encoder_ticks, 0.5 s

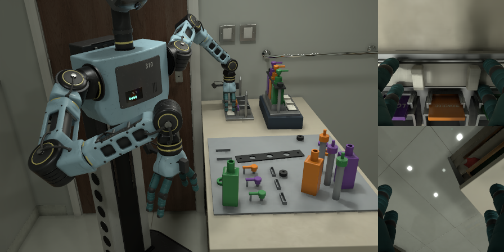R joints 55 45 -44 104 70 -114 -44, 470 -231 187, 0 0 -100, 0 100 0, 112, tips 19 -66 131, 19 66 131, -19 66 131, -19 -66 131. L joints 60 129 -117 86 122 -45 -113, 16 672 33, 0 -1 -100, -63 77 -1, 99, tips 18 58 131, 19 -58 131, -19 -57 131, -19 57 131. Torso joints 729. Base. Camera 987 -733 720, -61 67 -43, 76 65 -4
2677,2557,1546,3236,2843,755,1543,112,19,-66,131,19,66,131,-19,66,131,-19,-66,131,2736,3519,712,3025,3434,1542,766,99,18,58,131,19,-58,131,-19,-57,131,-19,57,131,729,0,0,2048

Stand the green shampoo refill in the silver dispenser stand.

2677,2556,1545,3235,2843,755,1543,112,19,-66,131,19,66,131,-19,66,131,-19,-66,131,2627,3622,856,3198,3396,1513,868,99,18,58,131,19,-57,131,-19,-58,131,-19,57,131,729,0,0,2048
